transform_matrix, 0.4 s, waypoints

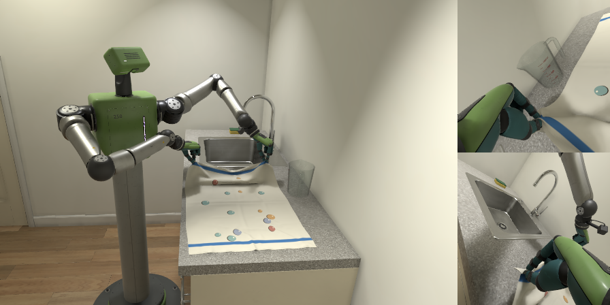R 192 277 112, -7 32 -95, -25 91 33, 0, tips 15 39 125, 19 51 126, 6 45 63, -10 43 56, -22 42 51. L 342 609 112, 13 8 -99, -82 -56 -15, 0, tips 15 -37 125, 17 -52 126, 7 -45 63, -10 -43 56, -22 -42 51. Camera 1493 -336 701, -79 50 -36, 52 86 4
right matrix: -0.967 -0.245 -0.073 0.192 -0.255 0.913 0.318 0.277 -0.012 0.326 -0.945 0.112; gripper: 0.000; thumb: 0.015 0.039 0.125; index: 0.019 0.051 0.126; middle: 0.006 0.045 0.063; ring: -0.010 0.043 0.056; little: -0.022 0.042 0.051
left matrix: 0.563 -0.817 0.126 0.342 -0.827 -0.557 0.082 0.609 0.003 -0.151 -0.989 0.112; gripper: 0.000; thumb: 0.015 -0.037 0.125; index: 0.017 -0.052 0.126; middle: 0.007 -0.045 0.063; ring: -0.010 -0.043 0.056; little: -0.022 -0.042 0.051

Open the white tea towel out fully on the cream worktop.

right matrix: -0.950 -0.299 -0.086 0.148 -0.311 0.914 0.259 0.297 0.001 0.273 -0.962 0.065; thumb: 0.017 0.053 0.120; index: 0.019 0.037 0.120; little: -0.021 0.041 0.051
left matrix: 0.581 -0.813 0.040 0.299 -0.814 -0.580 0.041 0.629 -0.010 -0.056 -0.998 0.065; thumb: 0.016 -0.051 0.120; index: 0.019 -0.037 0.119; middle: 0.007 -0.045 0.062; ring: -0.010 -0.044 0.056; little: -0.021 -0.041 0.052
